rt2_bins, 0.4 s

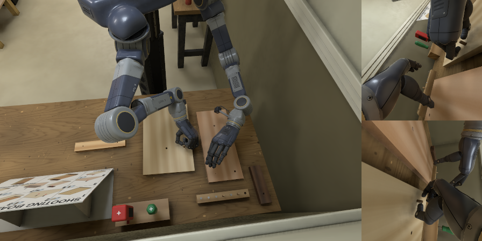R 393 -278 27, 20 -64 -74, 96 29 0, 10, tips 18 29 107, 18 65 108, 6 43 74, -10 41 66, -21 39 59. L 531 -238 83, 41 -56 -72, 24 82 -52, 96, tips 15 12 123, 21 -106 124, 4 -106 125, -13 -107 122, -28 -104 102. Base. Camera 546 -508 819, -29 36 -89, 75 66 2

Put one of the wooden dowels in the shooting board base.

0 128 128 132 182 145 131 229 128 128 128 128 128 128 128 128 128 128 128 128 128 128 128 128 128 128 128 128 128 0 128 128 128 128 128 128 128 128 128 128 128 128 128 128 128 128 128 128
